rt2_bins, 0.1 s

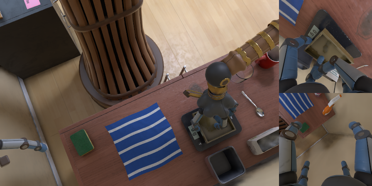R 485 -485 399, 37 4 -93, 17 -98 3, 195, tips 0 -110 179, 109 0 179, 0 109 179, -109 0 179. L 603 188 73, 45 -1 -89, -89 1 -45, 0, tips 0 -35 121, 73 1 180, 0 -20 179, -74 1 180. Camera 591 -147 1096, -21 10 -97, 42 91 1

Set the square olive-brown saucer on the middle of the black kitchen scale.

0 128 128 128 128 128 128 0 128 128 128 128 128 128 128 128 128 128 128 128 129 128 127 128 128 128 255 128 128 128 128 128 128 128 128 128 128 128 128
